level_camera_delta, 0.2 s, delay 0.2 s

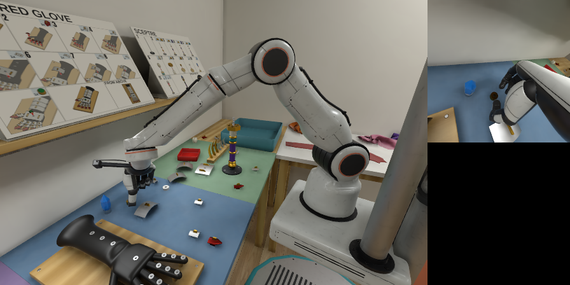R -311 479 629, -16 99 -5, -33 0 94, 22, tips 23 36 155, 24 97 157, 9 62 106, -14 57 94, -31 56 84. Base. Camera 1281, 0 37 93, 100 0 0

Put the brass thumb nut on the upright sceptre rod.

R496508499t500500500i500500500m500500500r500500500l501500500
